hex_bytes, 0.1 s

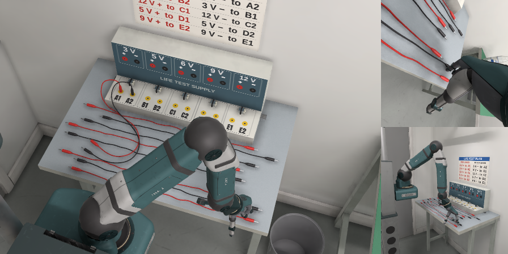R 172 1493 624, 13 93 -35, 61 21 77, 72, tips 15 -12 123, 15 106 124, 6 43 74. Base. Camera 1517, 0 83 55, 100 0 0

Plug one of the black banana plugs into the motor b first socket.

80382B7EC80180D80D406800800800800800800800800800800800800
